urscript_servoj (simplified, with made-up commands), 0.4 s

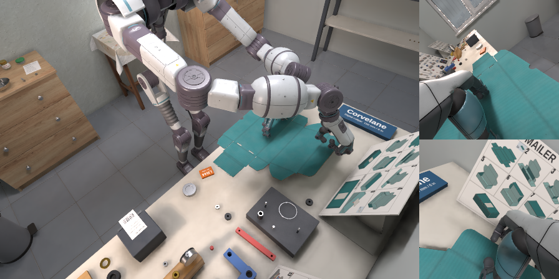R joints 96 11 -89 55 62 -66 53, 907 39 74, -22 0 -98, 98 -3 -22, 22, tips 24 29 133, 25 89 135, 8 54 93. L joints 50 26 -34 97 68 -82 -54, 652 54 21, 9 -2 -100, 3 100 -2, 112, tips 21 8 153, 30 -124 155, 6 -123 155. Torso joints 512. Base. Camera 1032 -675 907, -49 41 -77, 73 67 -10
right: servoj([1.6785, 0.1875, -1.5585, 0.9679, 1.0764, -1.1561, 0.9167])
right: rq_move(208)
right: set_thumb([0.024, 0.029, 0.133])
right: set_index([0.025, 0.089, 0.135])
right: set_middle([0.008, 0.054, 0.093])
left: servoj([0.8768, 0.4617, -0.6012, 1.7005, 1.1945, -1.4372, -0.9508])
left: rq_move(15)
left: set_thumb([0.021, 0.008, 0.153])
left: set_index([0.030, -0.124, 0.155])
left: set_middle([0.006, -0.123, 0.155])
set_torso([0.512])
set_base([0.000, 0.000, 0.0000])

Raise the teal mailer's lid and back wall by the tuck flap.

right: servoj([1.7281, 0.2401, -1.5552, 1.0977, 1.1097, -1.2376, 0.9655])
right: rq_move(216)
right: set_index([0.026, 0.080, 0.133])
left: servoj([0.8785, 0.4555, -0.6173, 1.6771, 1.1774, -1.4388, -0.9534])
left: rq_move(13)
left: set_thumb([0.024, 0.006, 0.154])
left: set_index([0.030, -0.124, 0.154])
left: set_middle([0.005, -0.132, 0.155])
set_torso([0.511])
set_base([0.000, 0.000, -0.0002])
